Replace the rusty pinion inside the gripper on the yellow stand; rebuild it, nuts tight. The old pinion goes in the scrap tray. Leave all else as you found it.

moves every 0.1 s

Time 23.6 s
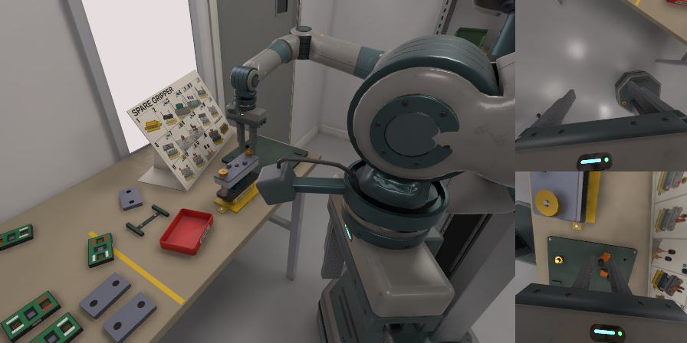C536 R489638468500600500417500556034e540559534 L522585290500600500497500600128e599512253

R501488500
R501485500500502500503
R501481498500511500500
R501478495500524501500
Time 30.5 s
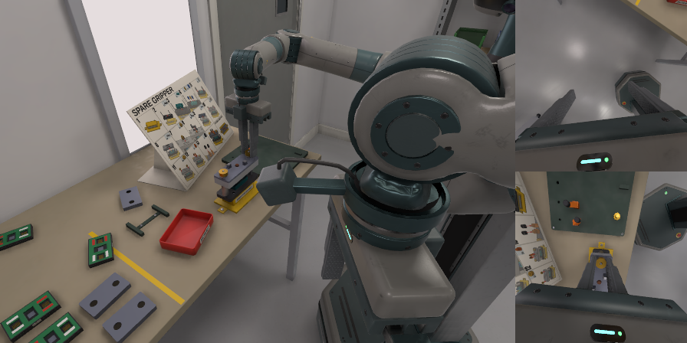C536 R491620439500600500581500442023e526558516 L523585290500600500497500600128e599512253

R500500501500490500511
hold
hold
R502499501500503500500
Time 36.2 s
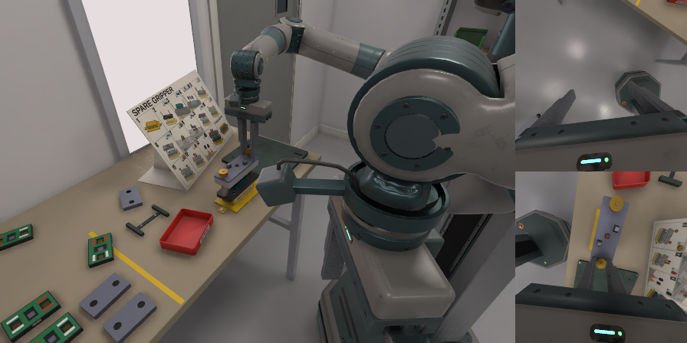C536 R491620438500600500408500539023e527550516 L522585290500600500497500600128e599512253

R501500503500429500500
R501499503500429500500
R501499503500429500500e498508499
R501499503500429500500
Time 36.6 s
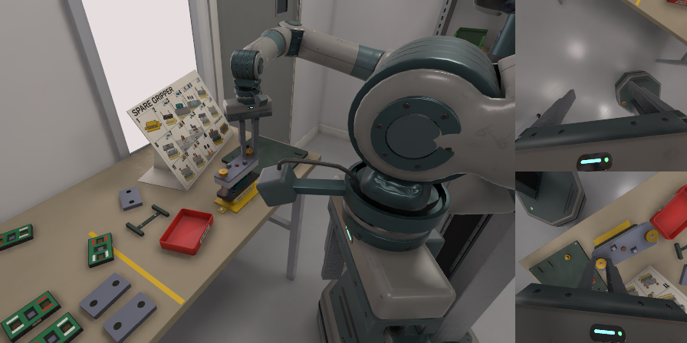C536 R491620438500600499408500460023e527553516 L522585290500600500497500600128e599512253

R501500503500429500500
R501500503501429500500
R500500503501429500500e498506499
R500500502501429500500
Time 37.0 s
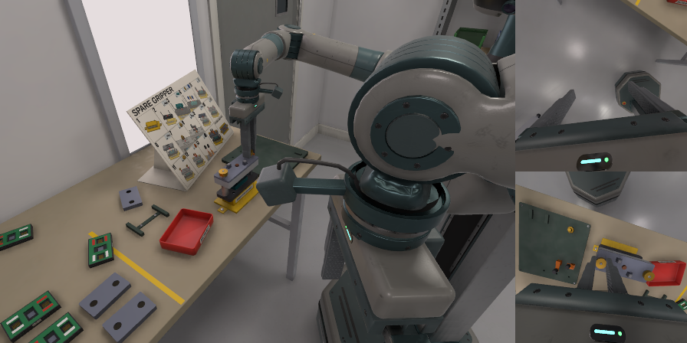C536 R491620438500600499466499406023e527555516 L522585290500600500497500600128e599512253

R500500502501429500500
R500500502501429500500
R500500502500429500500e498505498
R500500502500435500500
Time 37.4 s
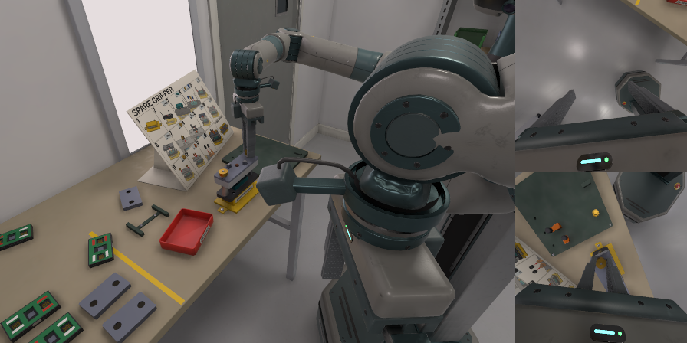C536 R491620438501600500545499411023e526557516 L522585290500600500497500600128e599512253

R500500502500448500500
R500500502500463501500
R500500501500477501500
R500500501500486501515
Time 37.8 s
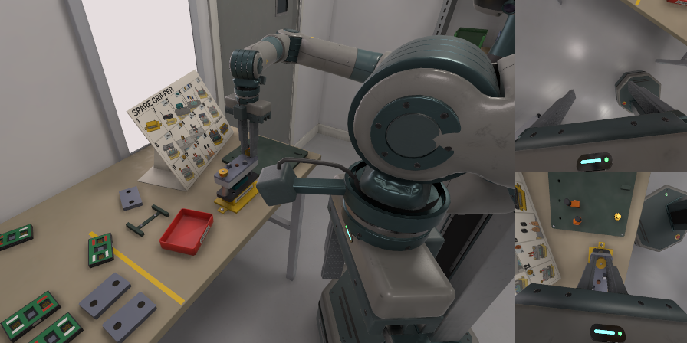C536 R491620439500600500582500443023e526558516 L523585290500600500497500600128e599512253

R500500501500493500511
hold
hold
R502498501500512501500
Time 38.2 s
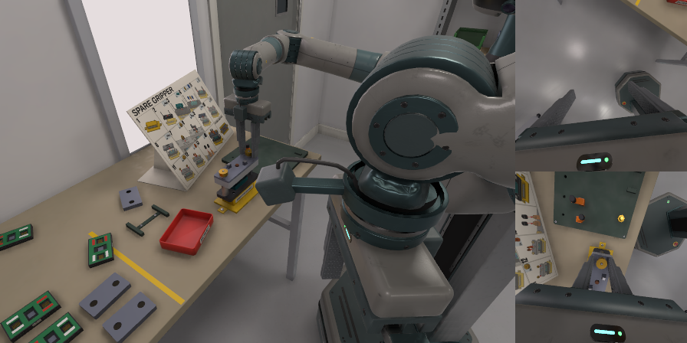C536 R491620439501600500586499448034e526559516 L522585290500600500497500600128e599512253

R502498501500533501500
R501499501500553500500
R501499501500564500500e500493498
R501499500500568500500
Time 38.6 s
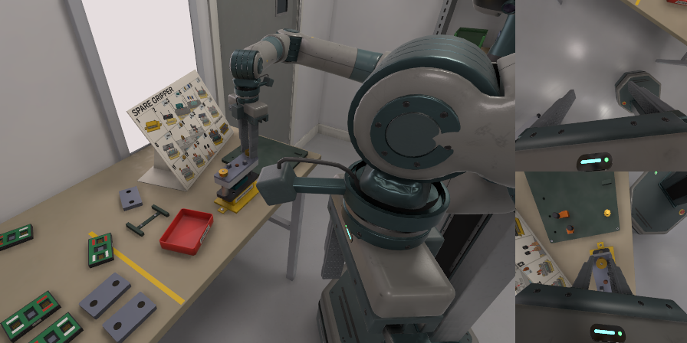C536 R491620439500600500552500415034e526558516 L522585290500600500497500600128e599512253

R501499500500569500500
R501500500500569500500
R501499501500569500500e501493500
R501499501500569500500
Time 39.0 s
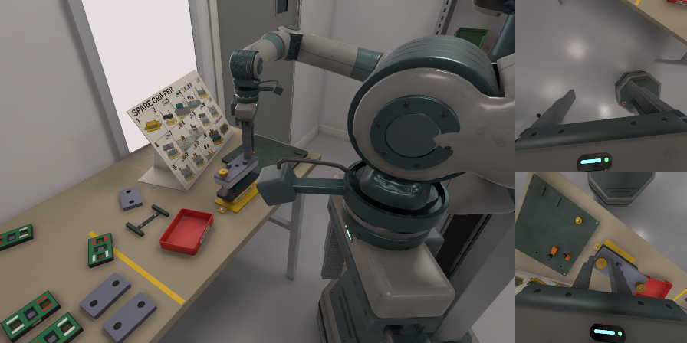C536 R491620439500600500477500403034e526555516 L522585290500600500497500600128e599512253

R501499501500569500500
R501499501500569500500
R501499501500569501500e501492499
R501499501500569501500
